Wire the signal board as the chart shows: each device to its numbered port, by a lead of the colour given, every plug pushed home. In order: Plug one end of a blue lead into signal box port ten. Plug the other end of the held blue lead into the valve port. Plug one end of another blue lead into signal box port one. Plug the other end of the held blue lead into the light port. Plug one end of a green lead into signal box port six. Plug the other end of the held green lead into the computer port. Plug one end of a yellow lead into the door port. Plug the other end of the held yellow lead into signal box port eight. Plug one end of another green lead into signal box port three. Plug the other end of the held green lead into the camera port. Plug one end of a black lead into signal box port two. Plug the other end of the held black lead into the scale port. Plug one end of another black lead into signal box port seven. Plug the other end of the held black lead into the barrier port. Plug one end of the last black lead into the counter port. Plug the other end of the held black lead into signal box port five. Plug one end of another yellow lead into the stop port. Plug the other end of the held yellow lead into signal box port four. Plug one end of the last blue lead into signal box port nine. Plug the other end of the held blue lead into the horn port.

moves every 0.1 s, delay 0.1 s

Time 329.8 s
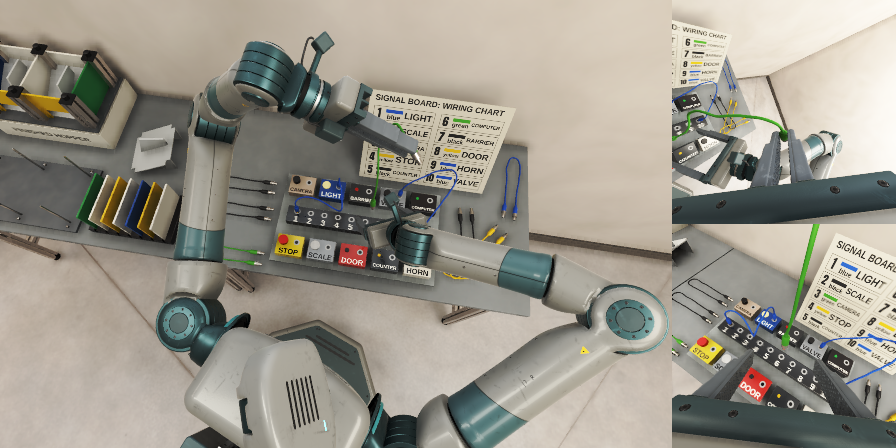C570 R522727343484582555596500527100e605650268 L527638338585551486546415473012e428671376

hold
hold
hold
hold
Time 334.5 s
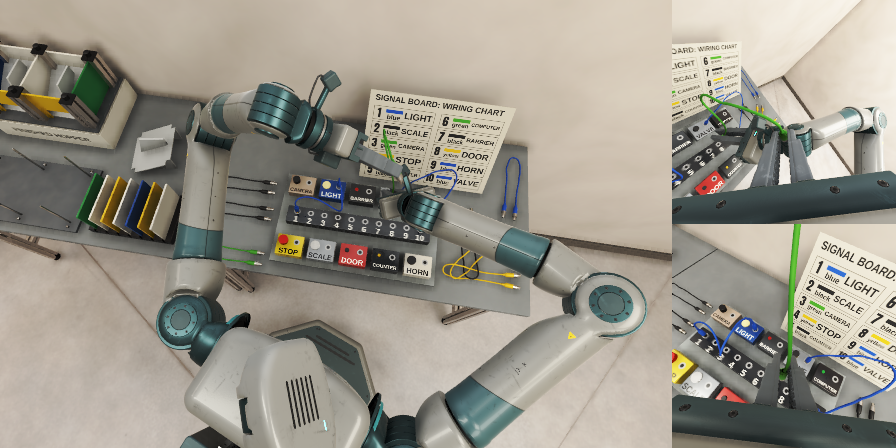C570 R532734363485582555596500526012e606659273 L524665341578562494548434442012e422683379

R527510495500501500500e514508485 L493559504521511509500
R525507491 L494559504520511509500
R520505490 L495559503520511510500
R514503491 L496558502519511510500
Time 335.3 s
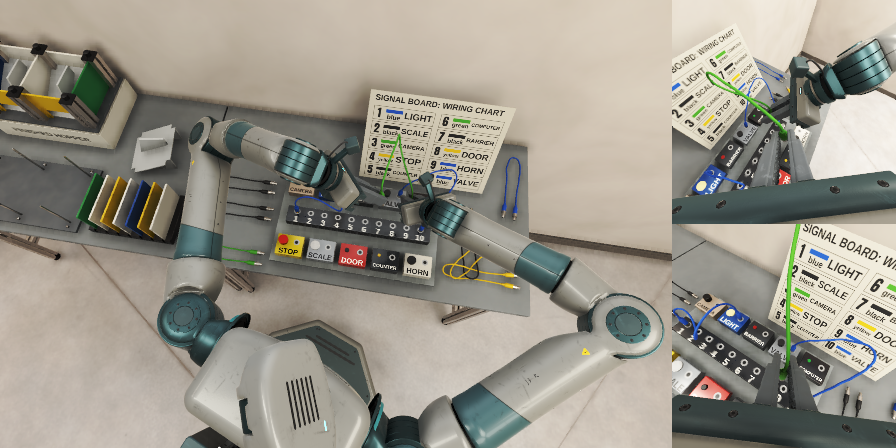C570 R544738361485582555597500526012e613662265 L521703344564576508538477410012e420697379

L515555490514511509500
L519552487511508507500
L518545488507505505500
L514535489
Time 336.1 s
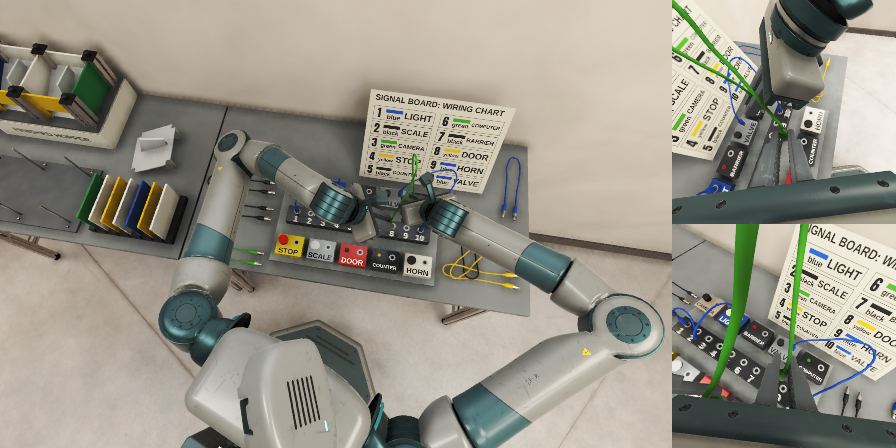C570 R544738360485582555597500526012e613662265 L530731339555582515525500403012e432709377

hold
R500499499
hold
hold
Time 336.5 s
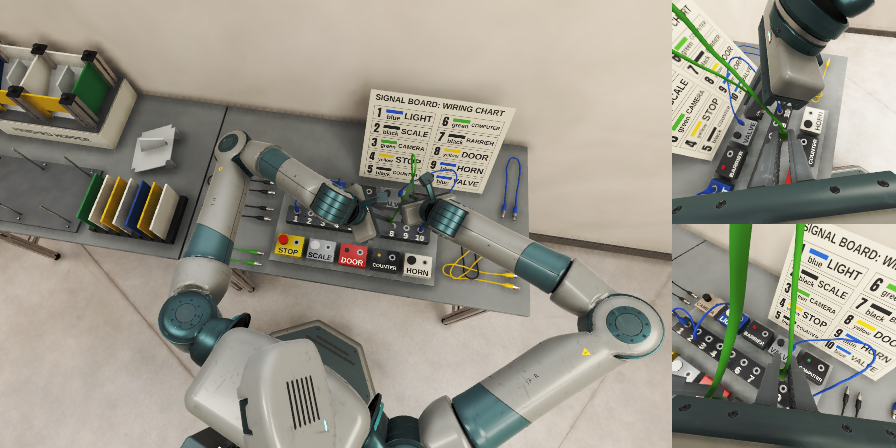C570 R544738360485582555597500526012e613662265 L530731339555582514525500403012e432709377

hold
R506500504501500500500 L499501507
R515502510 L498503517
R528505519 L497507532
R538507527502500501500 L497509544500500499500
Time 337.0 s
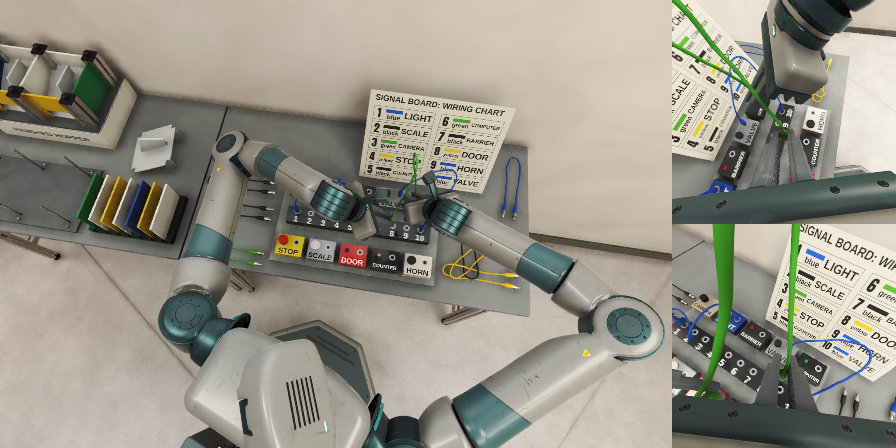C570 R547739362485582556597500526012e613663265 L530732342555582514525500403012e431710377

R545511534e506518499 L497512553
R549515537503500501500e505522502 L497513559
R545526535503501500500e503526506 L496513559
R538538531503501500500e502533510 L496512556
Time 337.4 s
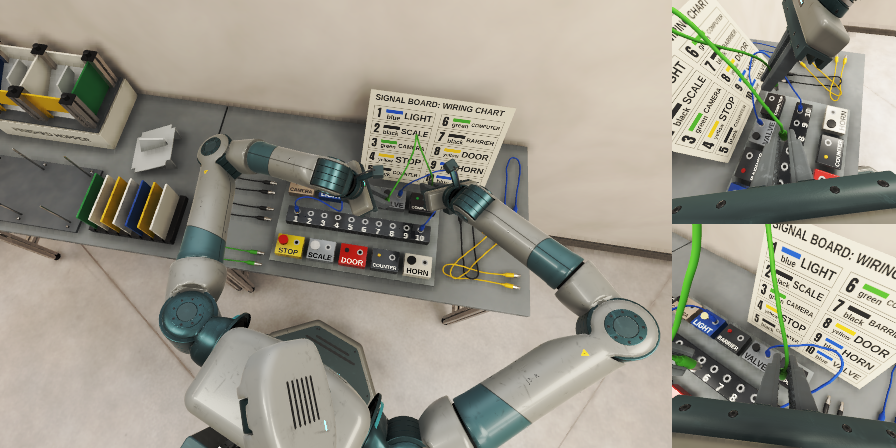C570 R561743373484581557597501526012e615668264 L529736359555582514525500403012e420713377

R525549522503501500500e500537513 L497509546
R513553515503500500500e499537513 L498507536
R503547508 L498504522
R499537504
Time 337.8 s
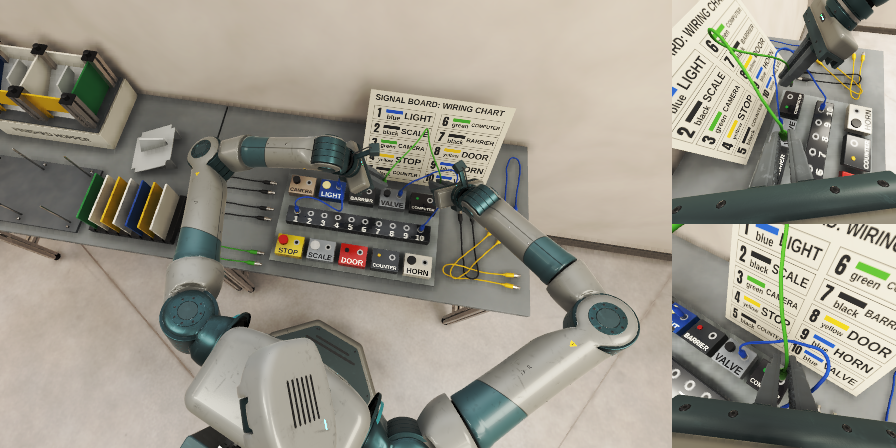C570 R570758381484579559597501526012e616679267 L528739374555582514525500403012e413715377

R498522501
R499511500 L499499499500499500500
hold
L500499499
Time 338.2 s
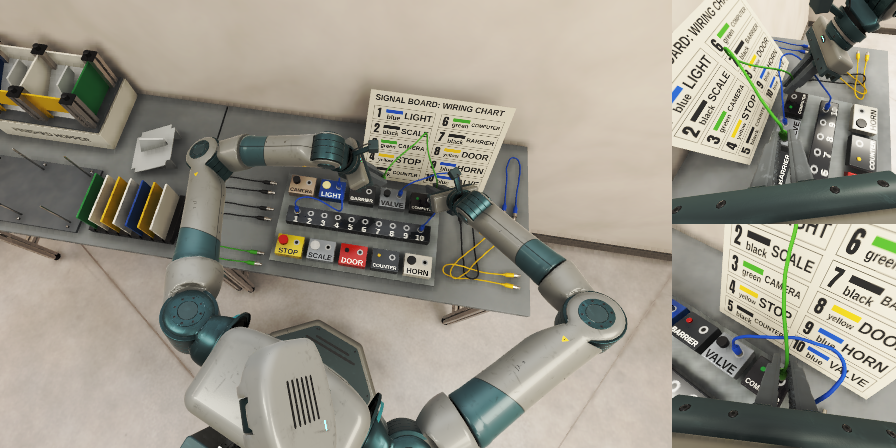C570 R570766382484579560597500526012e615685269 L528740376556582514525500403012e412715377

L500499499
hold
R499502497
R499508496
R499512496
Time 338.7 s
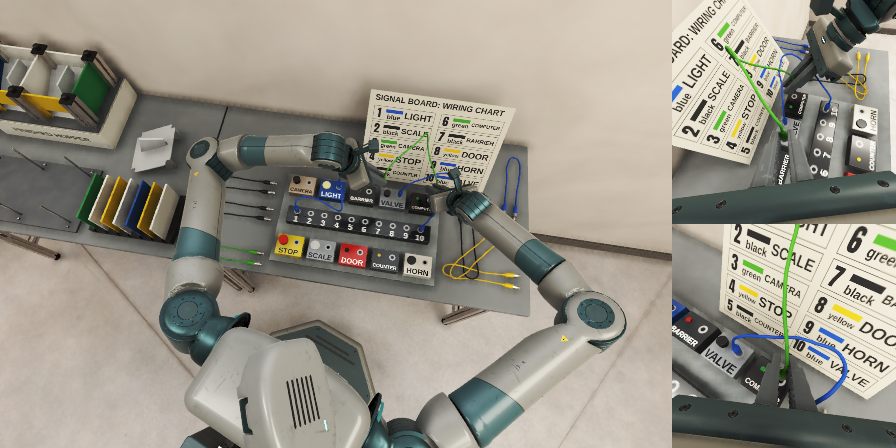C570 R570767382484579560597500526012e615685269 L528740376555582514526500403012e412715377

R499512498
R499509500
R499507501
R499506501
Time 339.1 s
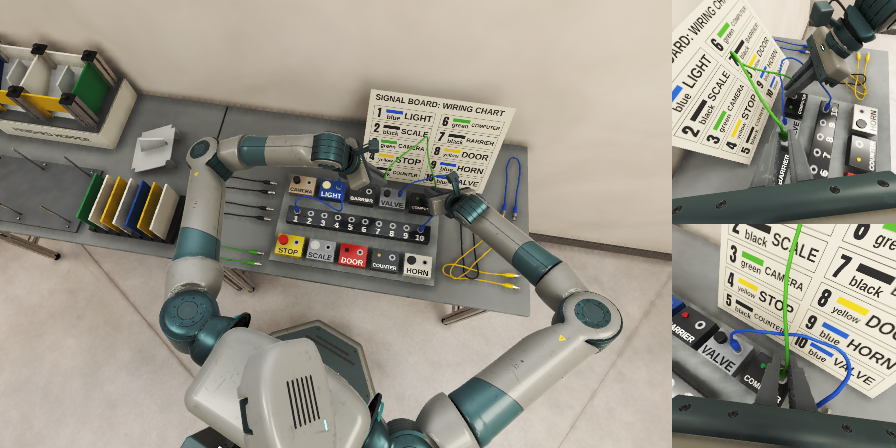C570 R569770382484579560597500526012e615687269 L528740376555582514526500403012e412715377

R499505499
R499504498
hold
R499503498
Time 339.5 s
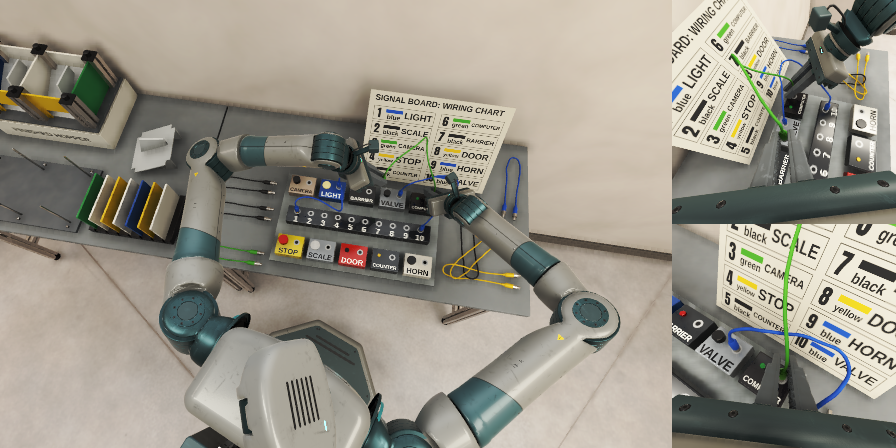C570 R569772382484579560597500526012e615689270 L528740376555582514526500403012e412715377

hold
hold
R499506498
R499510498
R499513499
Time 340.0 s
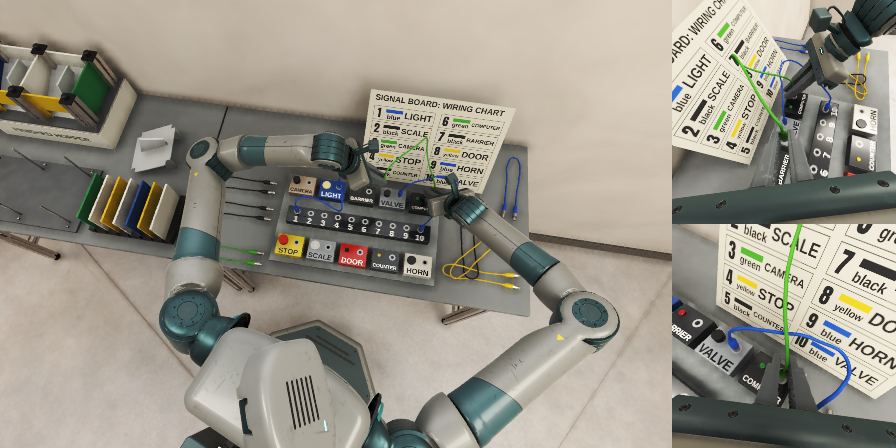C570 R570772382484578560597500526012e615689270 L528740376555582514526500403012e412715377

R499515498
R499515498
hold
hold
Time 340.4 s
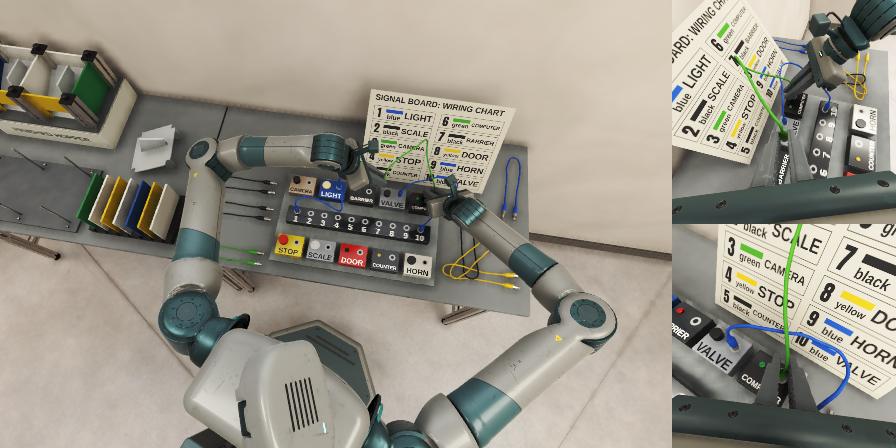C570 R570774382484578560597500526012e615691270 L528740376555582515526500403012e412715377

hold
R499503498
R499497498
R499496498
R499495498
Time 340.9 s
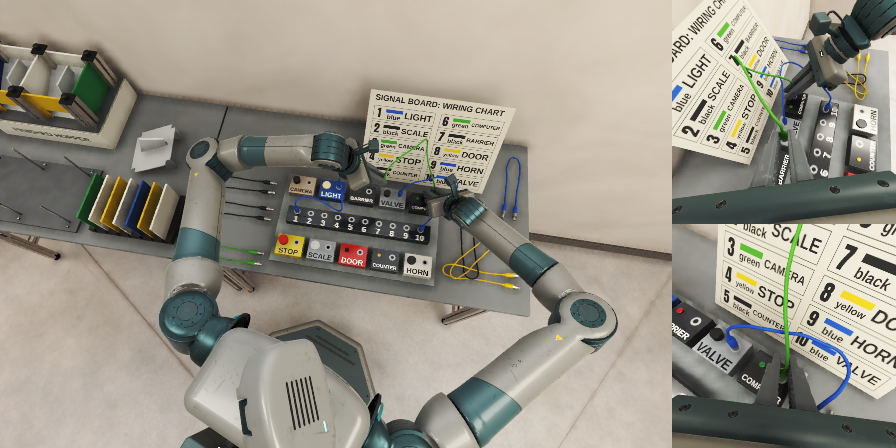C570 R570774382484578560597500526012e615690270 L528740376555582514526500403012e412715377

hold
hold
hold
hold
R499501498
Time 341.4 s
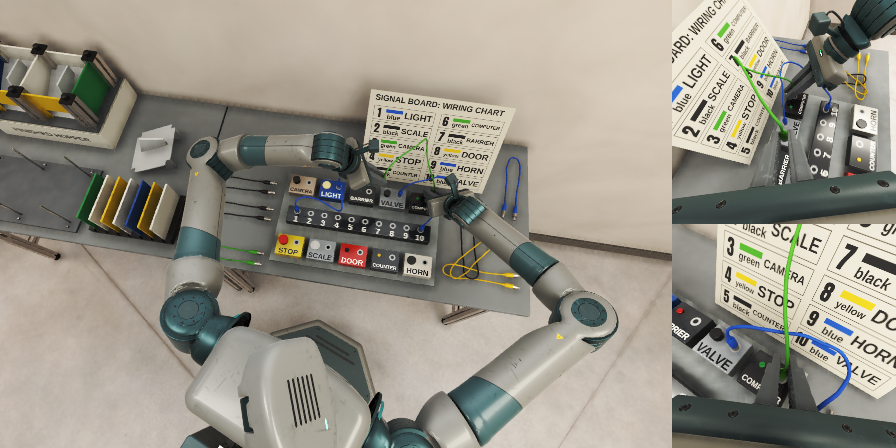C570 R570774382484579560597500526012e615690270 L528740376555582514526500403012e412715377

R499506498
R499508498
hold
R499505498
R499502498499500500512
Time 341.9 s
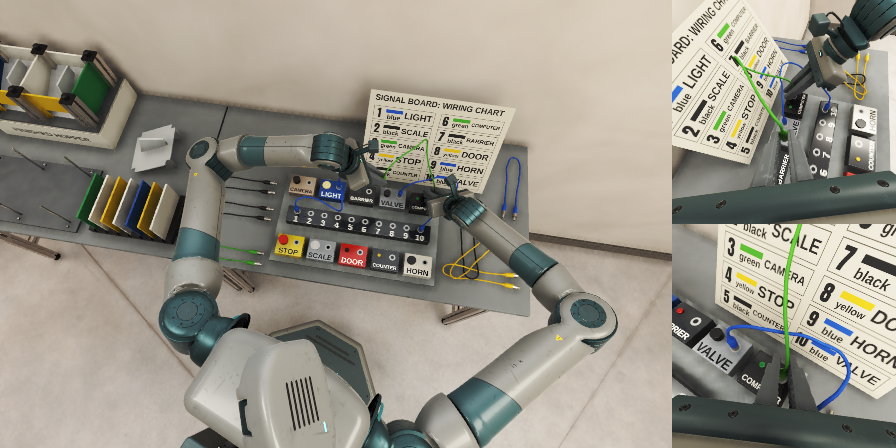C570 R570774382484578560597500526012e615691270 L528739376555582515526500403012e412715377

R499501498
R500498498
R501489493e502491496
R503481486
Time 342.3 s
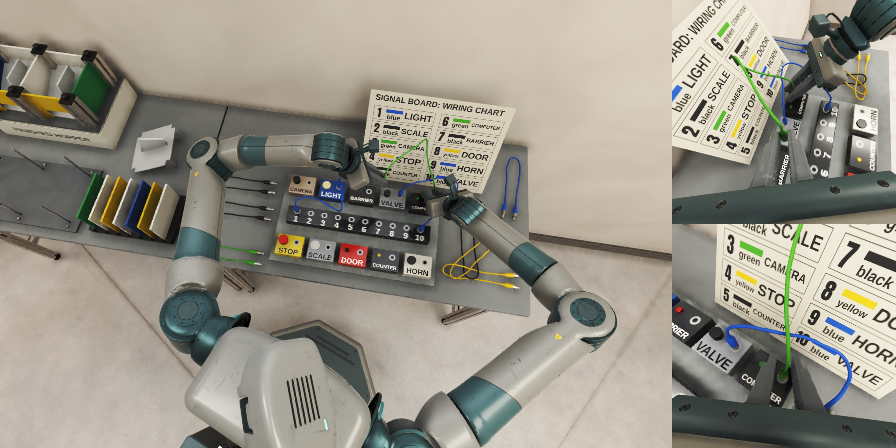C570 R569774382484579560597500526024e615691270 L528740376555582514526500403012e412715377

R505469477500502501500
R508460470499505502504 L499499498
R509455469498517508500 L494500491
R509454473496530514500 L488502482
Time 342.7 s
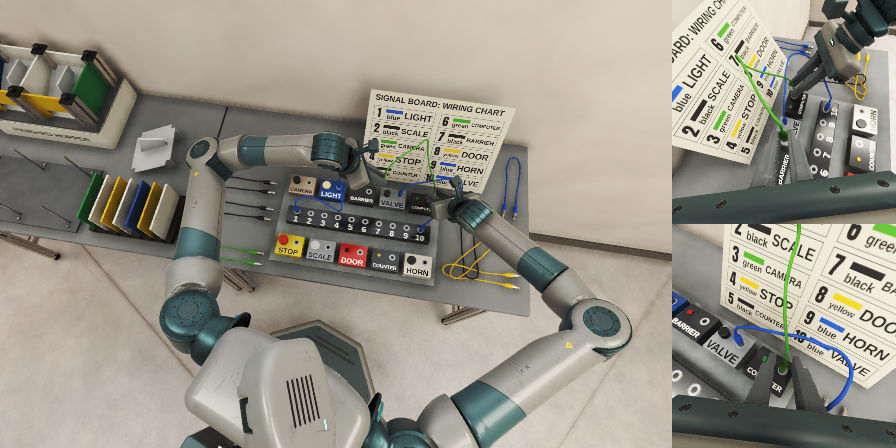C570 R571766376485579560597501524028e618685264 L528740376555582514526500403012e412715377

R509455478496541520500 L478504470
R508457483497546523500e503486489 L471509461
R509457487498548523500 L469522457
R509458489500548524500 L474537459
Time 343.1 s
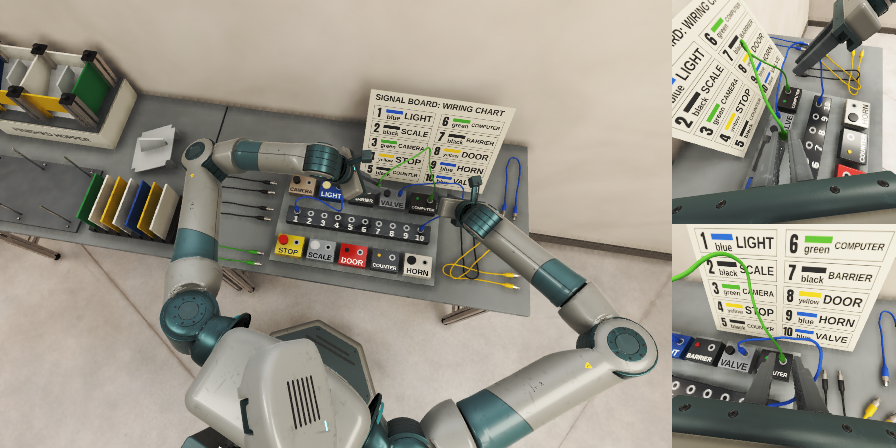C570 R574752368494579561597519486028e622680256 L523741368556582515526500403012e408716376

R509458490501548524500 L484550472
R511459490503549524500 L495556484
R514460488505549524500 L501550494
R517464487506546522500e500491496 L503540498
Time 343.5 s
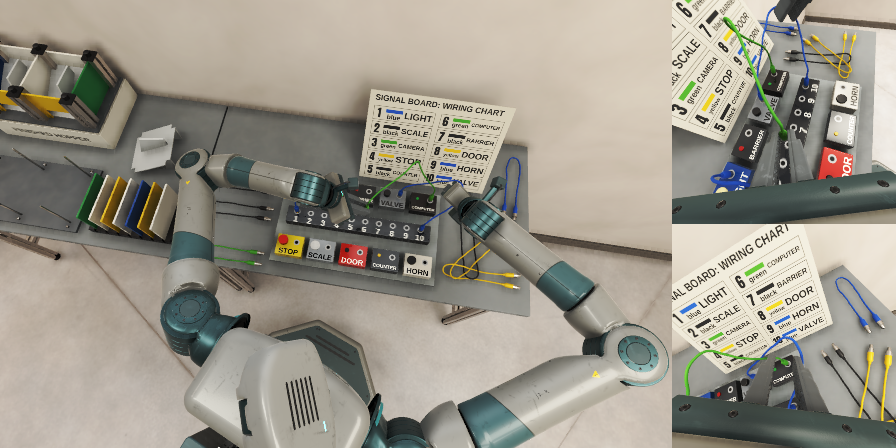C570 R577738365506578562568542440028e622676254 L517755358556582515526500403012e402725373

R513475489505533516500e501493495 L502524499
R508486492503519509500
hold
hold
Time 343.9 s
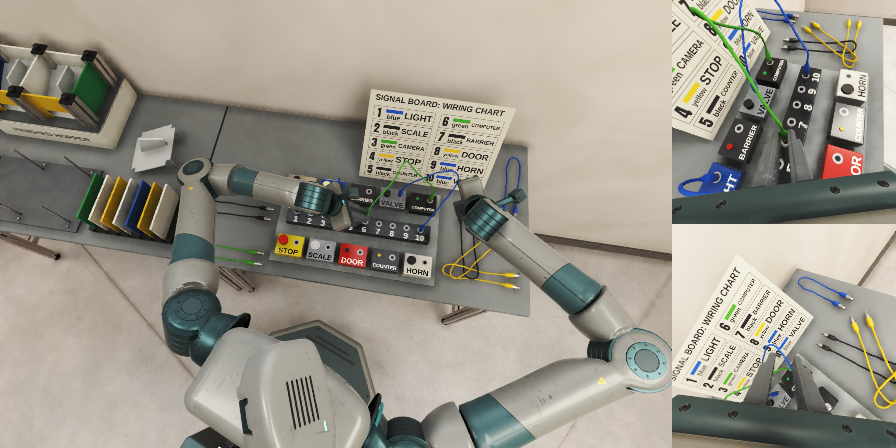C570 R582729362516577561529556422028e622673253 L517765358555582514526500403012e401731370

hold
hold
R499499499
hold
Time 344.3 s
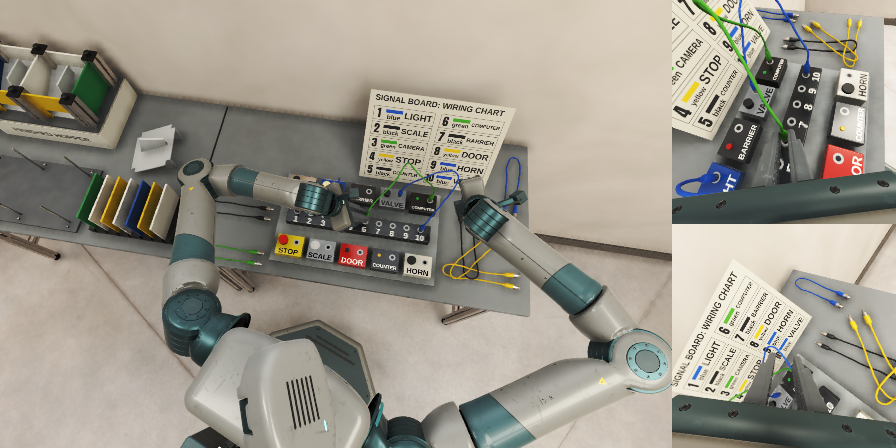C570 R582729362517577561526556422028e622673253 L517766358555582514526500403012e401731370

hold
L499504500
L499509500
L498512500
L499510500
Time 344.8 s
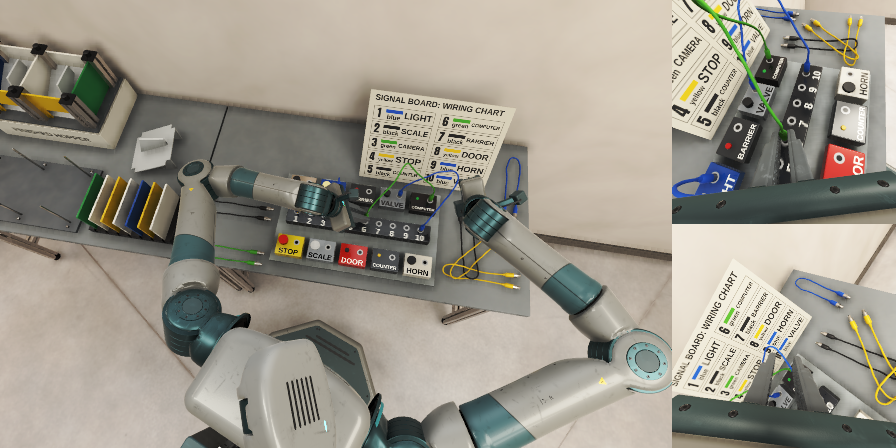C570 R582729362517577561527556422028e622673253 L517767358555582514526500403012e401732370

L499508499
L500507499
L500506499
L499505499
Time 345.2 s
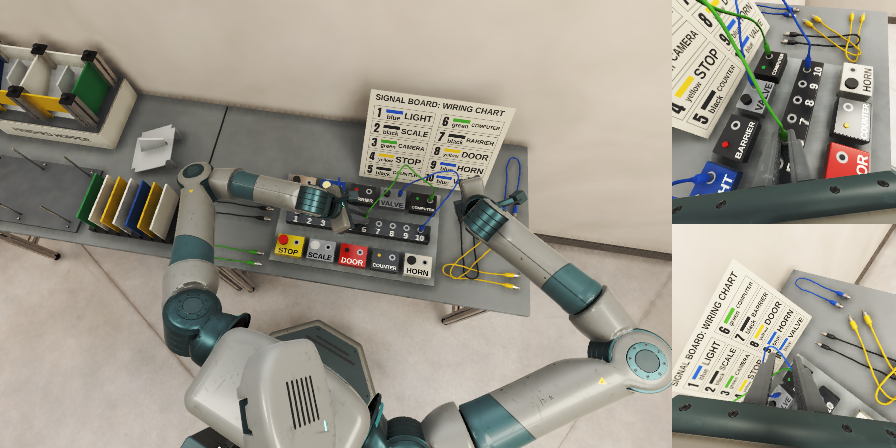C570 R582729362517577561527556422028e622673253 L517770358556582514525500403012e400734369

L499504499501500500500
hold
hold
hold
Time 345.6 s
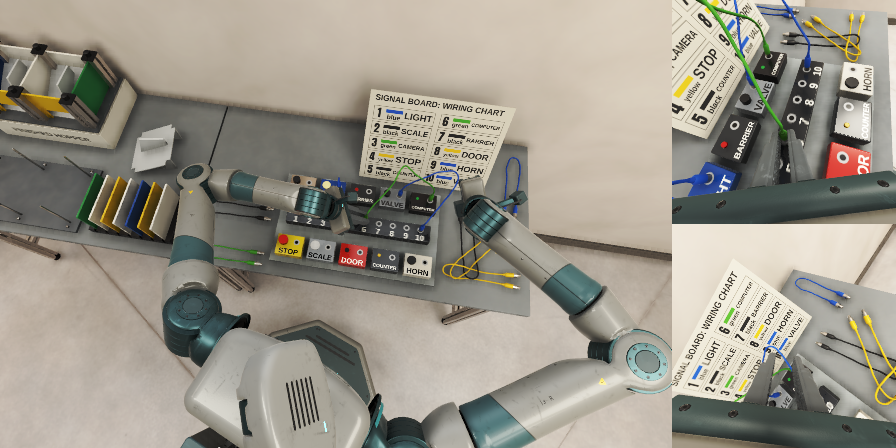C570 R582729362517577561527556422028e622673253 L517771358556581515525500403012e399734369

L499506500
L499510500
L499513500
L499514500
L499514500
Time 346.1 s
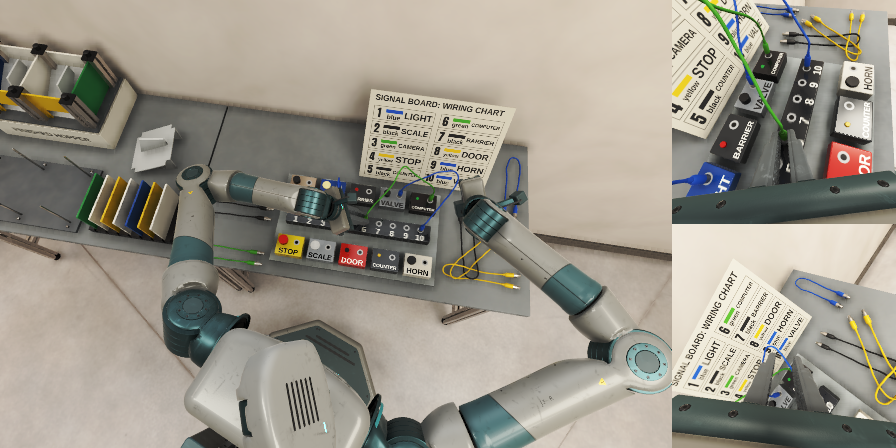C570 R582729361517577561527556422028e622673253 L517772358557581515525500403012e399735368

hold
hold
hold
L499503499
L499497499
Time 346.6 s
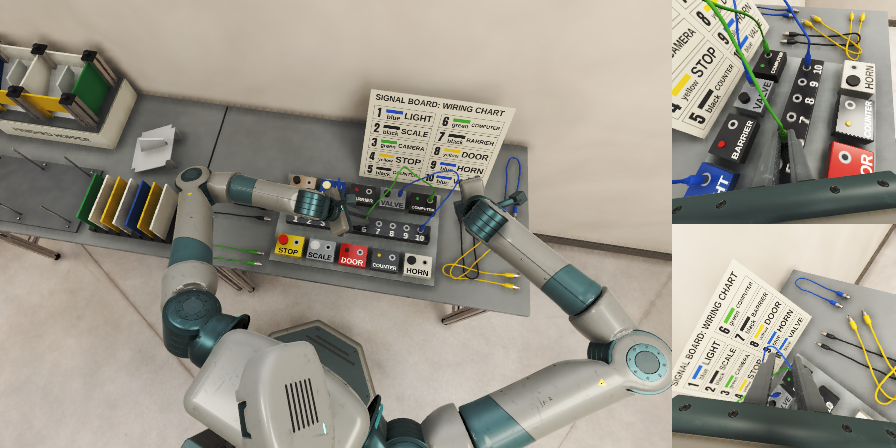C570 R582729361517577561527556422028e622673253 L517773358558580515525500403012e398736368

L499496499
hold
hold
hold
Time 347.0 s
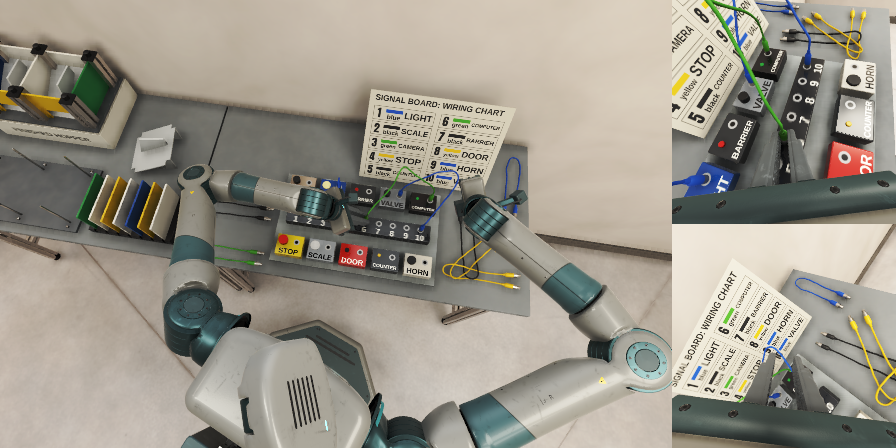C570 R582730362517577561527556422028e622673253 L517773358556582514525500403012e399735368

hold
hold
R505500495501506503500 L498502499
R511502490503512506500 L498507499
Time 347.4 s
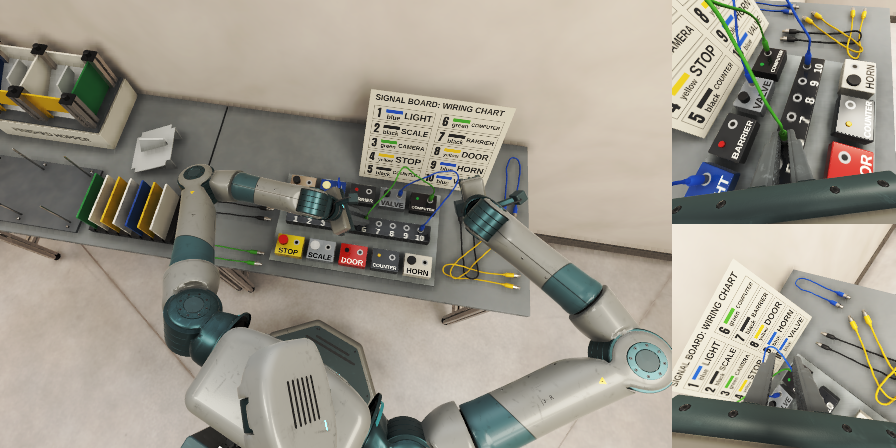C570 R582729362517577561526556422028e622673253 L517773358556582515525500403012e399735368

R519503484506522511500 L498508499
R524505481508530515500
R529507479510538519500 L499505499
R532508477512542521500 L499502499499500502512
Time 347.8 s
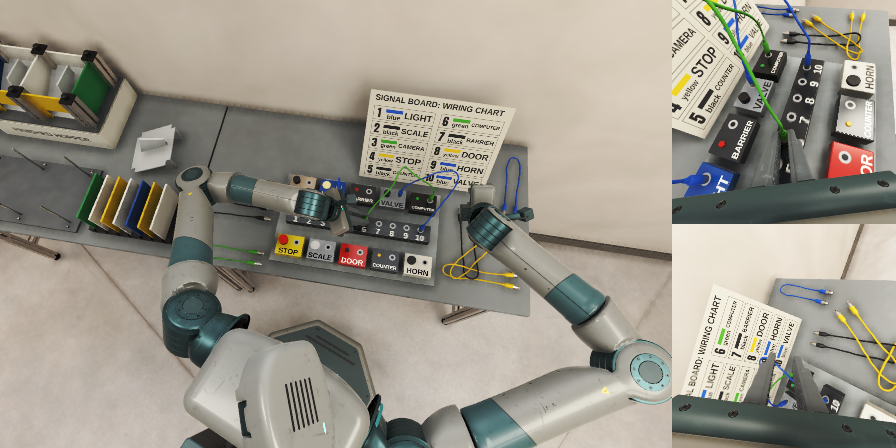C570 R588730357522576561499563422028e624676249 L517773358557581515525500403012e398736368

R533508475515544522500e509520480 L499501499
R532509474517544522500 L499496499
R531511474518544521500 L494489497
R530516475519543521500 L488483496
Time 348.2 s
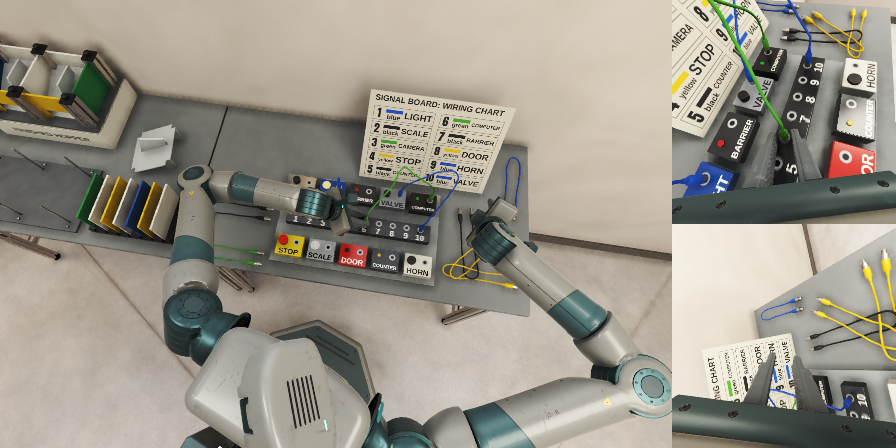C570 R599733349533573560450567446028e627683242 L517774358556582515525500403024e399736368

R528521478521543521500 L481474494
R525526480522543521500 L474466493
R521531483524542521500e501537494 L470457493
R517534486525541520500e499540498 L469451495
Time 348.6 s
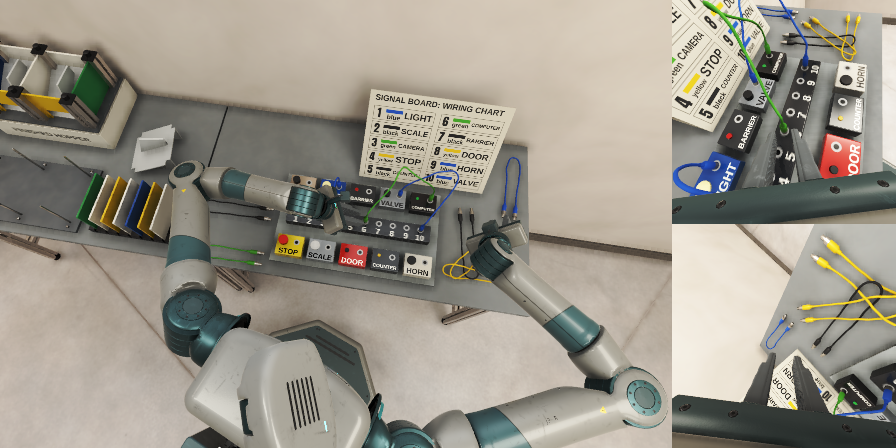C570 R608741342545569557419558493028e629693237 L511765356556582515526500403024e395731369

R513537489527540519500e496542503 L471446500
R510539491528540519500 L476444504
R507541493529539519500 L481442508
R506542494530537518500 L484441511
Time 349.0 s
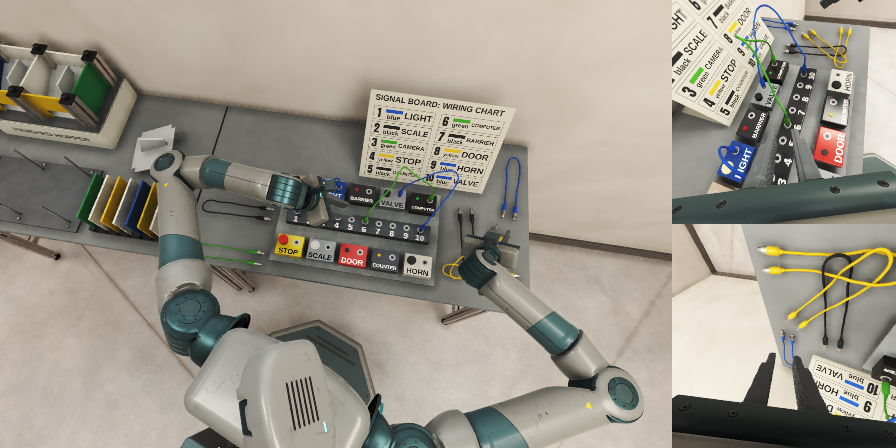C570 R612753339555563554417534545028e629706236 L502748357556581515526500403024e388720370

R506544494527532515500 L486442512
R507545494522525511500e492528505 L487446512
R506541494514515507500e498502506 L490455509
R506534495e502481509 L492466507
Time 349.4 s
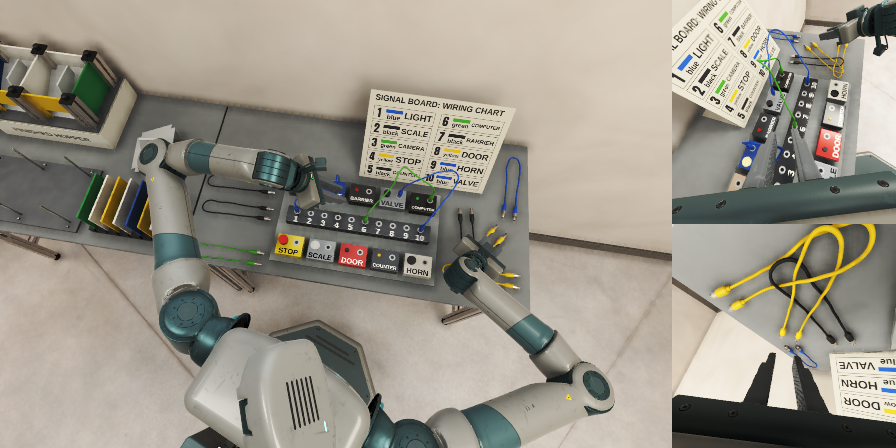C570 R615767337563558551435504576028e626721238 L498730361556582515525500403024e385709372

R504521496502503501500e502482509 L495479504
Re501488507
R501503498 L499496500
hold
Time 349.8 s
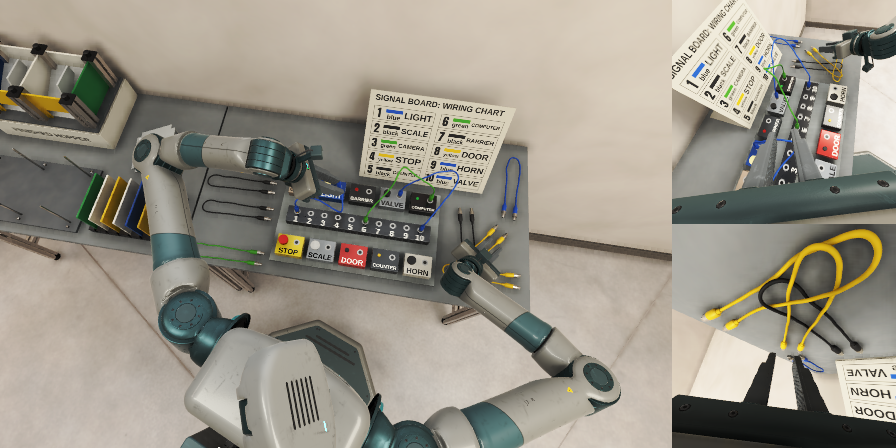C570 R616774337565557550439500579028e626716240 L496723362556582515525500403024e384704372

hold
hold
hold
R499499499
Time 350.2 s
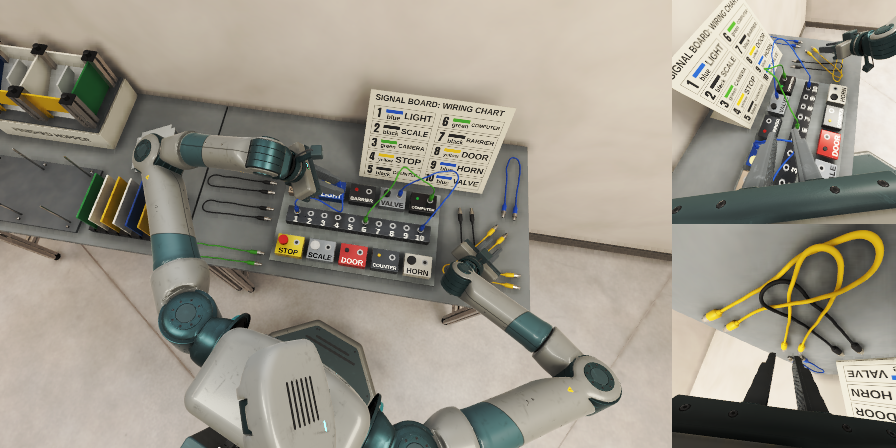C570 R616775336565558550439500579028e626716240 L497723362556582515525500403024e384704372

hold
hold
hold
R504502503
R510504507
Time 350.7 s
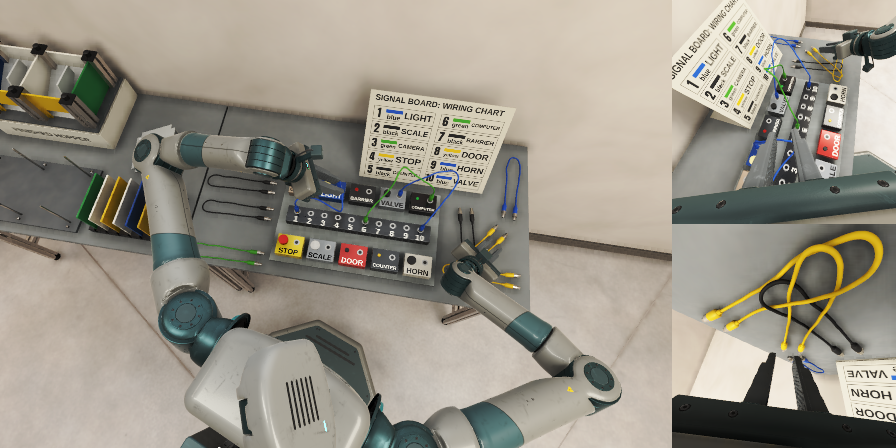C570 R616775336565558550439500579028e626716240 L497723362556582515525500403024e384704372

R519508513
R526511517e499500503
R529516519e499497506
R527519518501500500500e498495510
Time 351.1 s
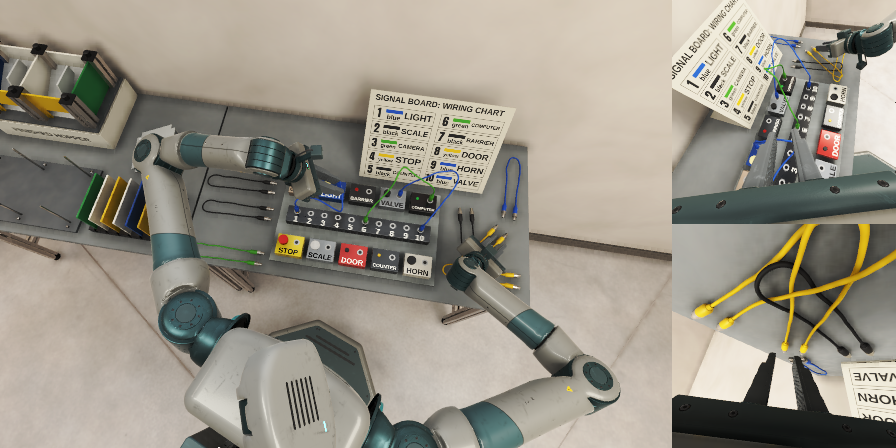C570 R622778341565558550439500579028e626716240 L497723362556582515525500403024e384704372

R519521513e498491513
R510519507e498488514
R504515502e498487514
R502509500e498490511
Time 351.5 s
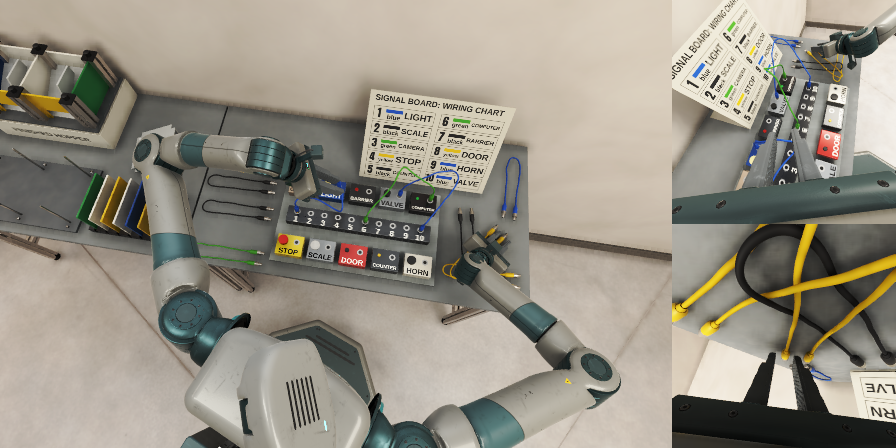C570 R628785345565557550439500579028e625714244 L497723362556582515525500403024e384704372

R500505499
hold
hold
R500502499499500500472
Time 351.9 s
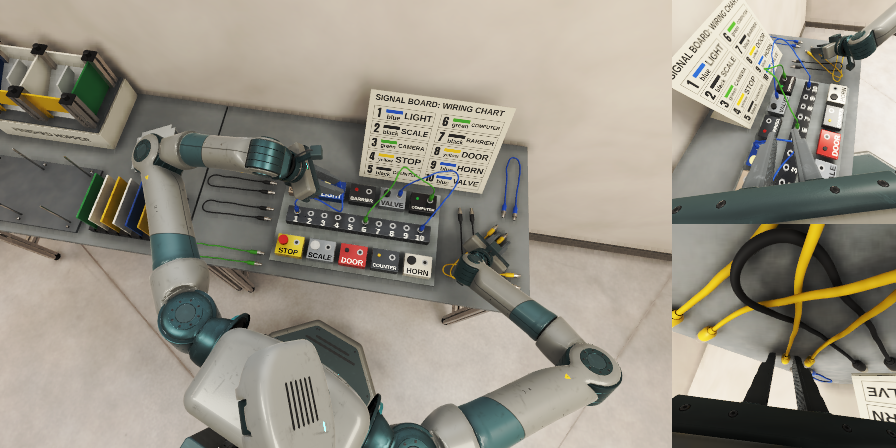C570 R629786345565557550439500579028e625711246 L496723362556582515525500403024e384703372

hold
hold
R500502500500500501500
hold
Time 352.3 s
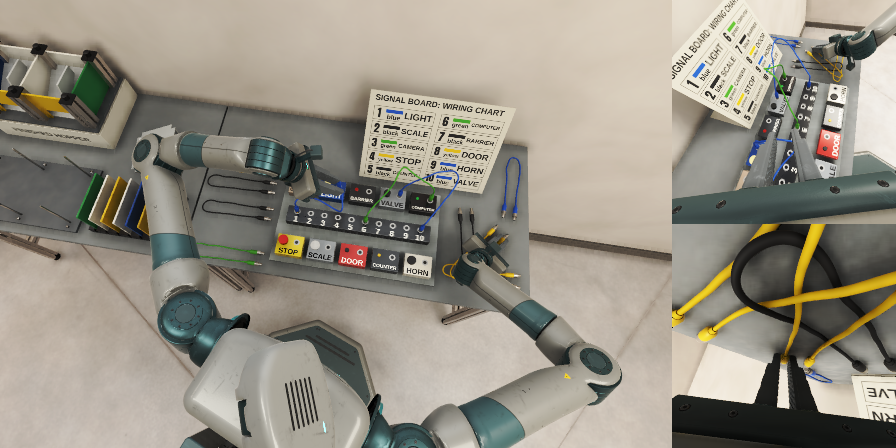C570 R629786345565557550439500579012e625711246 L496723362556582515525500403024e384704372

hold
hold
hold
hold
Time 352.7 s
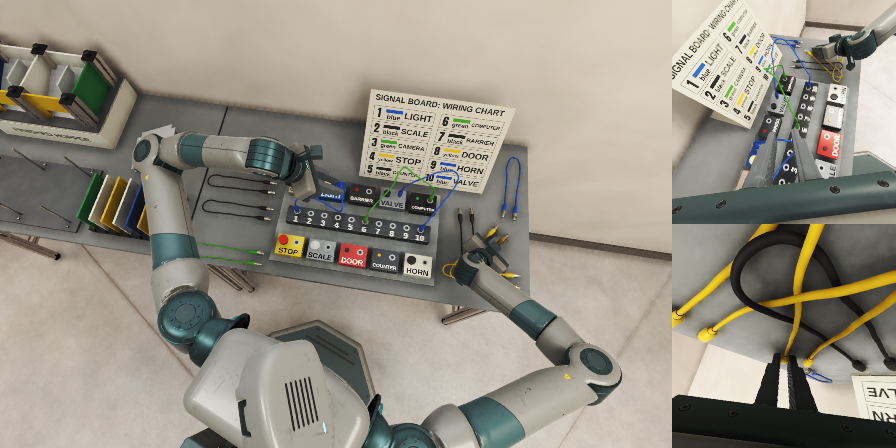C570 R629786345565557550439500579012e625711246 L496723362556582515525500403024e384704372

R503496503
R507490507
R514483516
R519478524
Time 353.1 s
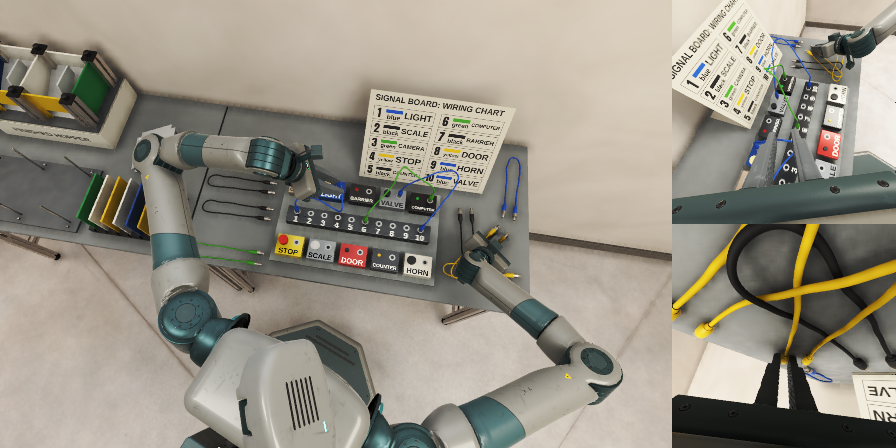C570 R630785347565558550439500579012e625710246 L497724363556582515525500403024e384704372

R523477532e496485517
R526478537
R527475538500499500500
R524470537499498500500
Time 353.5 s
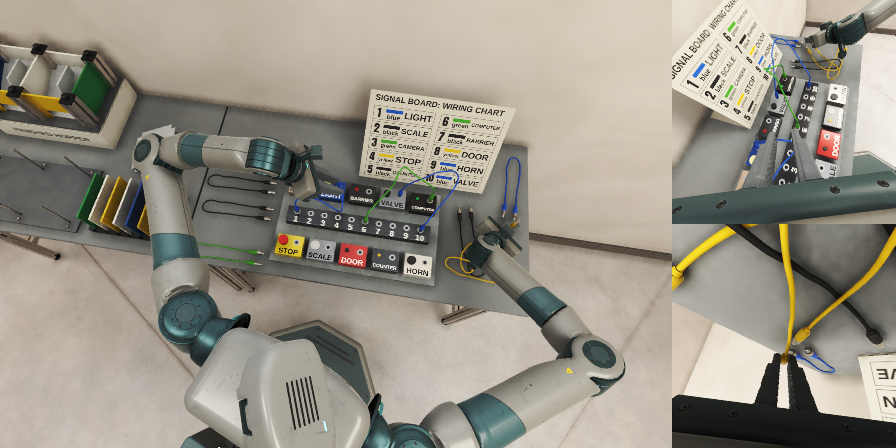C570 R638778357565558550439500579012e624706250 L496723362556582515525500403024e384704372

R519462531498495499500
R511456525497491499500e499471507
R503451519495488498500
R498449513494486498500
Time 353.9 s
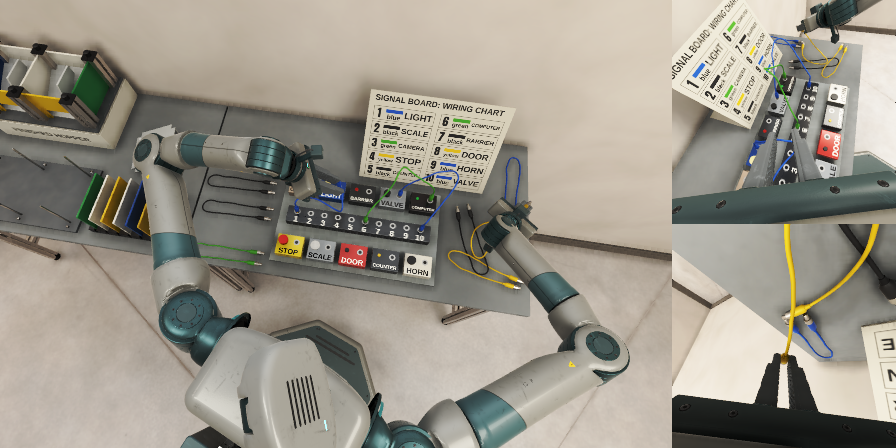C570 R644767367562559552434503575012e623700255 L497724363556582515525500403024e384704372

R495449509493486498500
R493449507493485498500
R492449506494485498500e501466492
R491449505494485498500
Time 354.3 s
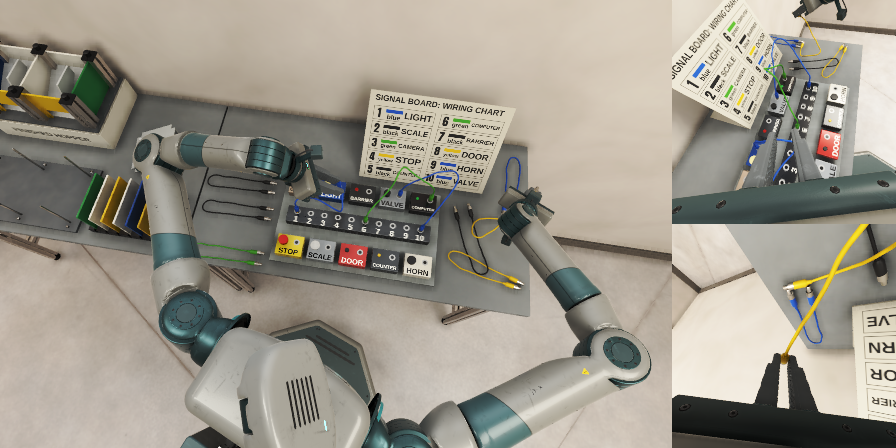C570 R642751371555561557423510563012e624689252 L497723362556582515525500403024e384704372

R491449505494485497500
R491449504493485497500 L500499498500500500540
R491449504493486497500 L504500495500500500540
R490449504494486496500e495469497 L510500492500500500540
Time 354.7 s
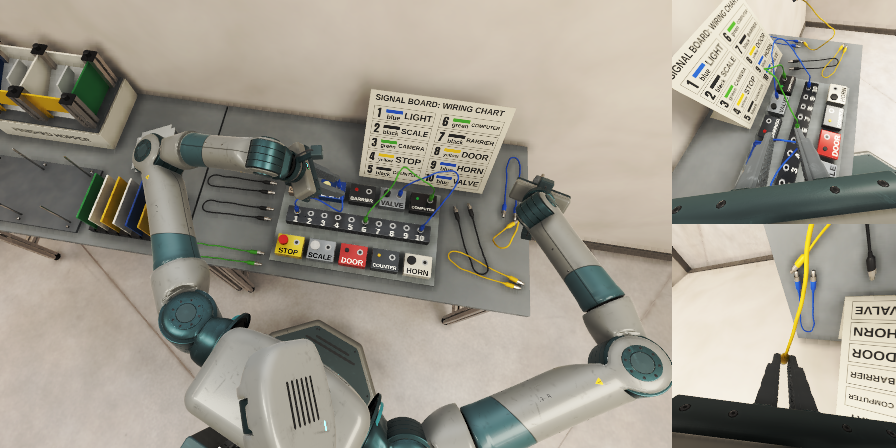C570 R639735373547564561414516549012e624678249 L497723362556582515525500403051e384704372

R490449503494486496500 L519501486500500500535
R490449503494485496500 L527501481
R490449502494485496500 L533502476500501500500
R490449502494485495500 L536502474
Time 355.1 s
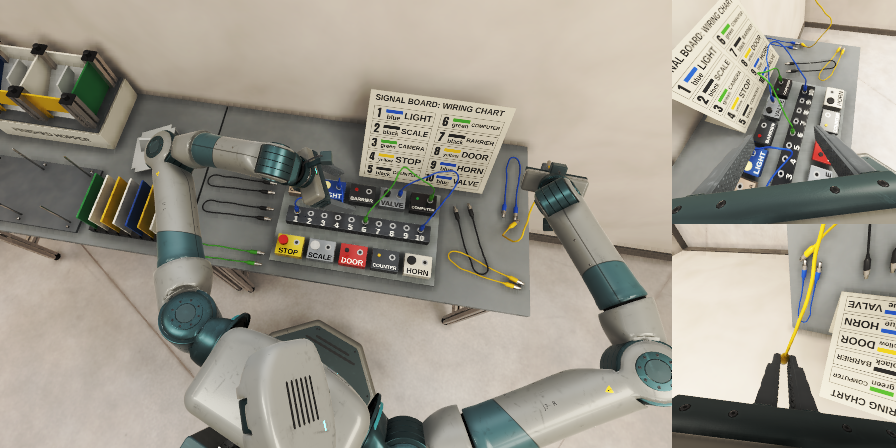C570 R636719374540567563409523533012e623668247 L503724358556582514525500403099e391704374

R490449501495485495500 L537503472
R490449501495486494500e492477501 L538502472
R490449500495486494500e491477501 L538502472
R489448500495486494500e491479502 L538502472
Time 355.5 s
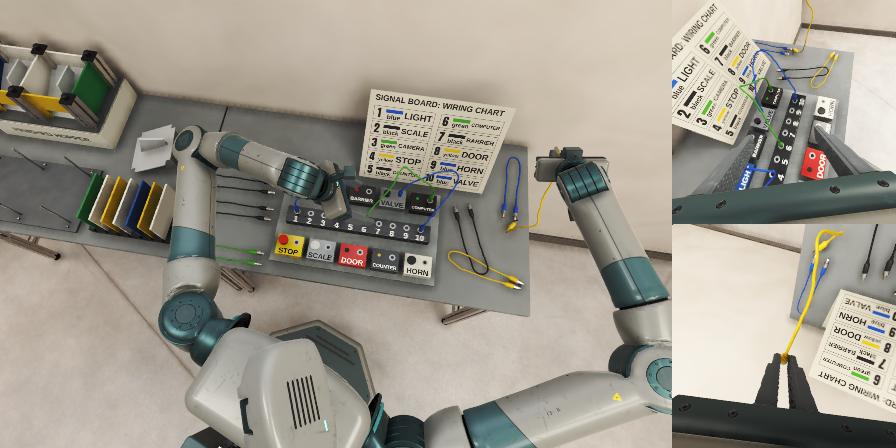C570 R634703375533569565406530516012e621661246 L515725350556582514525500403099e408704378

R489449500495485494500e491481503 L538502472500501500500
R489449500496485494500e491482505 L537503472
R489449499496485494500e490482506 L536503473
R489449499496485494500e489482506 L533502475
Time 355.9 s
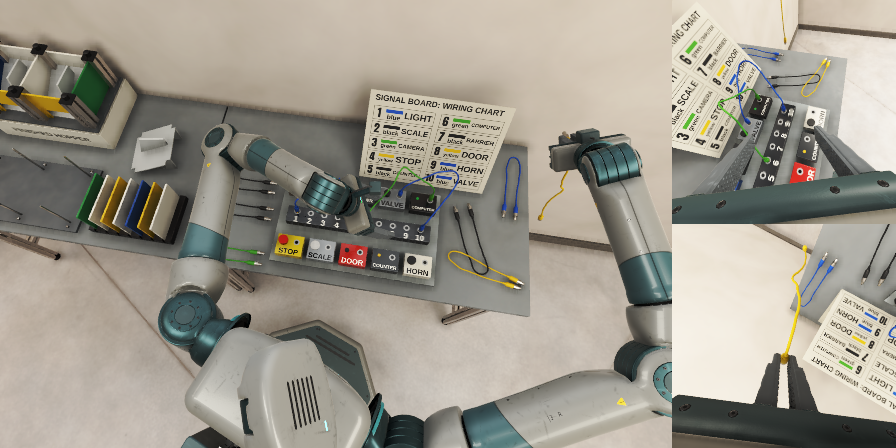C570 R631687375527570566407537499012e618654246 L528726341555582514524500403099e426703379

R489448498497485493500 L527501479
R488448498497485493500 L521500484
R489448498498486493500 L512500490
R489449498498486493500
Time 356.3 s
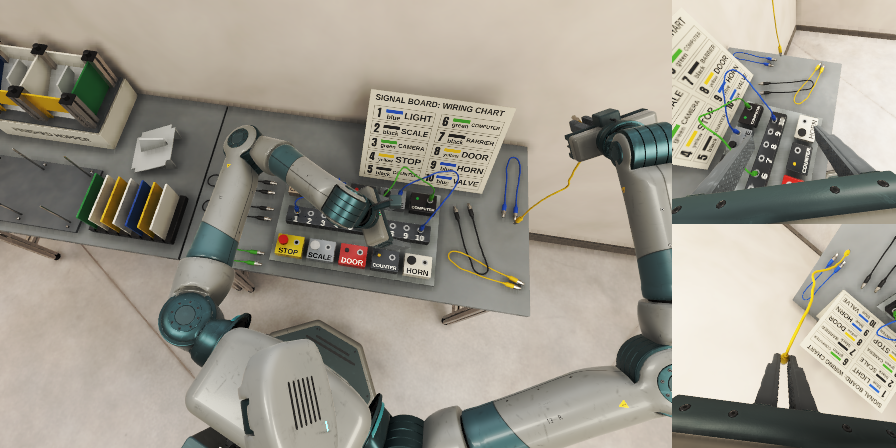C570 R628670375521571568412543482012e615648247 L537727335555582514524500403099e439703377

R489451498498487493500
R490453498498487494500
R492460498499490495500
R494469498499493497500
